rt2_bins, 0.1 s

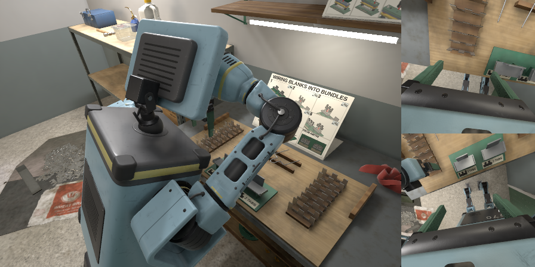R 295 51 346, 0 0 -100, 0 -100 0, 110. L 388 217 165, -1 0 -100, 11 -99 0, 110. Base. Camera -48 -558 800, 39 70 -60, 84 -54 -10

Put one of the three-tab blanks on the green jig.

0 128 128 128 128 128 128 0 128 128 128 128 128 128 0 129 133 129
